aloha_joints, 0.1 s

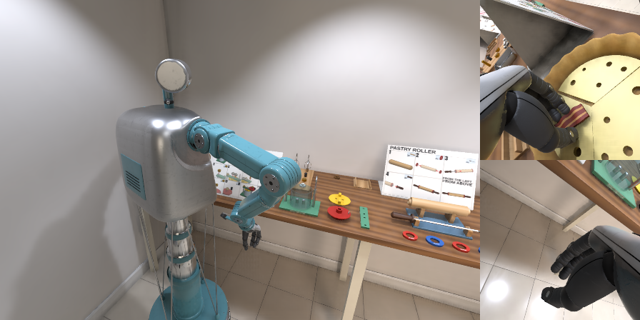R joints 0 85 -82 130 -29 -49 110, 129 -348 859, -18 0 -98, 98 0 -18, 24, tips 15 27 125, 21 67 126, 4 67 125. L joints 34 67 -63 94 105 -41 -69, 371 317 893, 1 0 -100, -33 94 0, 21, tips 15 -27 124, 21 -63 125, 3 -63 125. Torso joints 438. Base. Camera -479 -867 1585, 67 63 -38, 68 -73 -1
[0.591, 1.168, -1.107, 1.633, 1.826, -0.720, -1.196, 0.21, 0.015, -0.027, 0.124, 0.021, -0.063, 0.125, 0.003, -0.063, 0.125, -0.003, 1.491, -1.426, 2.275, -0.509, -0.849, 1.913, 0.25, 0.015, 0.027, 0.125, 0.021, 0.067, 0.126, 0.004, 0.067, 0.125, 0.438, 0.000, 0.000, 0.000]

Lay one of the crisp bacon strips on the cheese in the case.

[0.591, 1.168, -1.107, 1.634, 1.826, -0.720, -1.196, 0.23, 0.015, -0.027, 0.124, 0.021, -0.065, 0.125, 0.003, -0.065, 0.125, -0.003, 1.491, -1.426, 2.275, -0.509, -0.848, 1.913, 0.25, 0.015, 0.028, 0.124, 0.021, 0.067, 0.126, 0.004, 0.066, 0.125, 0.438, 0.000, 0.000, 0.000]
